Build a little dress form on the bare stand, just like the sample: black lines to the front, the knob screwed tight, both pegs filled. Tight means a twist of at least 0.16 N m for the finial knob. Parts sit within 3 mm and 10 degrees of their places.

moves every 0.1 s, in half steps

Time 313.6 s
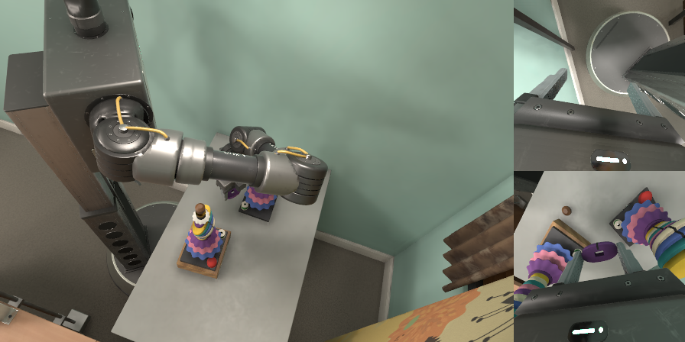C557 R503750389500600501574500567061e540653348 L410825445535593488432516428110e350708457

R546382530500444500500
R554388536498444501500e509388510
R570400546498448501500e501396510
R579418554500456500500
R581452555500472500500
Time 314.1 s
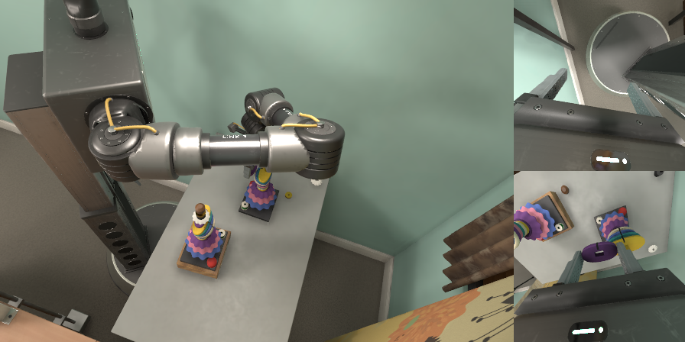C557 R516726397500600500541500591061e542628350 L410825444535593488432516428110e350708457

R578484552500486500500
R559510537
R536518523500498500500
R515514510
hold
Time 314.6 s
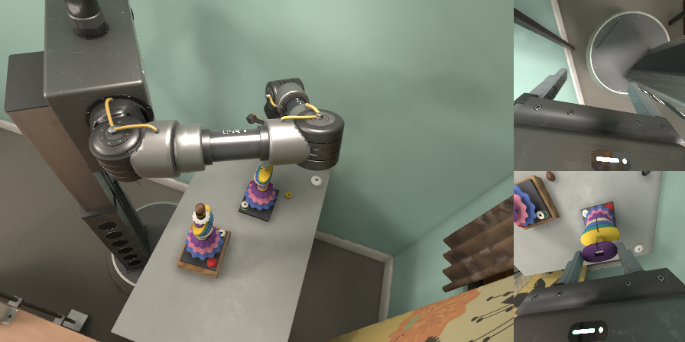C557 R531724407499600500531500595061e542628354 L410825445535593488432516428110e350708457

R499500498
hold
hold
hold
hold
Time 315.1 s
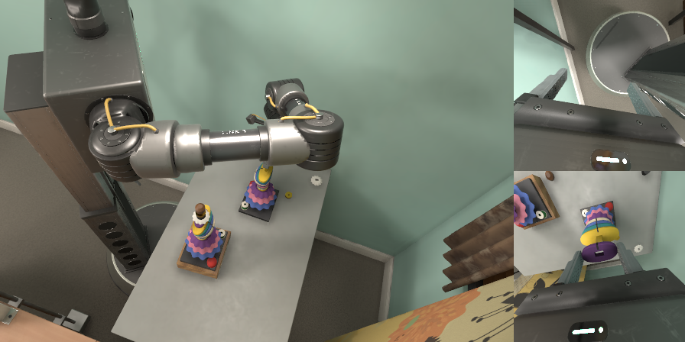C557 R531725407500600500532500595061e542628354 L410825444535593488432516428110e350708457

hold
R500502500
R500506500
R498512501
R498514501
R500512500
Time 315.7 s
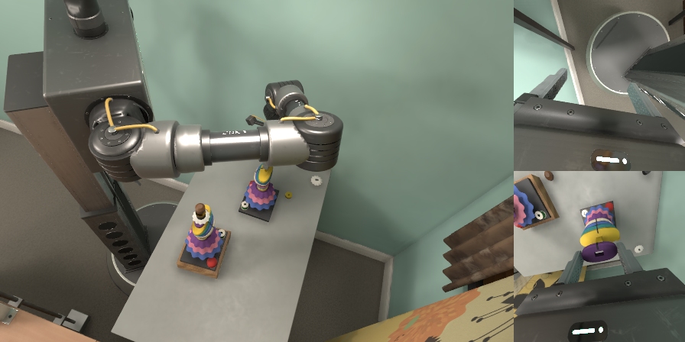C557 R531727407500600500532500595061e542629354 L410825444535593488432516428110e350708457

R500512500
R500512500
R500512500
R501512502
R501512502
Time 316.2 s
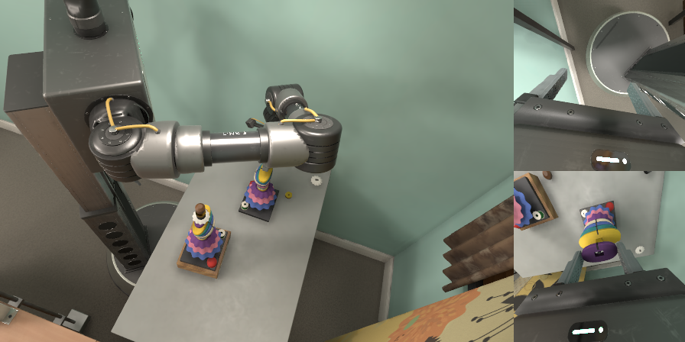C557 R531730407500600500532500595061e542632354 L410825444535593488432516428110e350708457

R500512500
R500512500
R498512501
R500510500
R500506500
